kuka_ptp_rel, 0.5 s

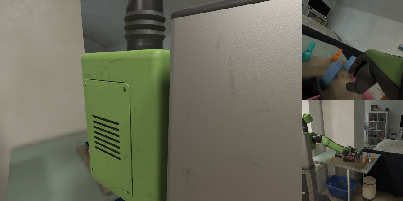R joints -13 64 100 -68 87, 447 -602 911, 21 -36 -91, 45 -79 42, 23, tips 15 28 125, 24 66 125, 6 66 125, -10 40 66. Torso joints 704. Base. Camera -127 218 1310, 59 -78 -22, -80 -60 0

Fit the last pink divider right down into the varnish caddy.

PTP_REL {A1 19.24, A2 -8.59, A3 -17.62, A4 -6.97, A5 -5.63}
